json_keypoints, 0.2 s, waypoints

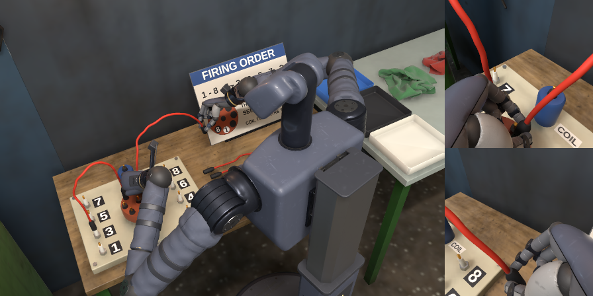R 538 -55 189, -10 61 -79, 99 16 0, 4, tips 15 33 124, 18 60 126, 7 45 63, -10 43 56, -22 42 51. L 507 246 154, 49 -37 -79, -60 -80 0, 4, tips 15 -34 123, 16 -61 124, 6 -45 62, -10 -43 56, -22 -42 51. Base. Camera -459 571 1218, 59 -41 -70, -62 -78 -6
{"right": {"points": [549.0, -127.8, 283.2, 525.6, -56.9, 188.5, 549.5, -53.1, 188.5], "thumb": [15.3, 33.1, 123.8], "index": [18.1, 59.7, 125.5], "middle": [6.8, 45.1, 63.0], "ring": [-10.1, 42.7, 55.8], "little": [-21.9, 41.9, 50.7]}, "left": {"points": [447.5, 291.1, 248.5, 499.4, 236.6, 154.3, 514.0, 255.9, 154.3], "thumb": [14.8, -33.8, 123.3], "index": [15.6, -60.6, 124.4], "middle": [6.0, -45.4, 62.2], "ring": [-10.5, -42.9, 55.9], "little": [-22.0, -41.9, 50.6]}, "base": [0.0, 0.0, 0.000]}

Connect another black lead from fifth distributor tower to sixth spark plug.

{"right": {"points": [537.0, -99.6, 277.8, 512.1, -22.5, 188.7, 531.7, -18.8, 188.7], "thumb": [17.9, 52.0, 116.8], "index": [19.1, 38.9, 116.7], "middle": [6.8, 45.1, 62.9], "ring": [-10.5, 42.7, 55.8], "little": [-21.1, 40.8, 51.8]}, "left": {"points": [434.4, 295.6, 237.7, 501.2, 247.8, 149.6, 510.8, 265.3, 149.6], "thumb": [17.6, -51.8, 117.1], "index": [19.1, -42.9, 117.5], "middle": [6.9, -45.5, 61.5], "ring": [-10.7, -43.0, 56.0], "little": [-21.4, -41.9, 50.4]}, "base": [0.0, 0.0, 0.001]}
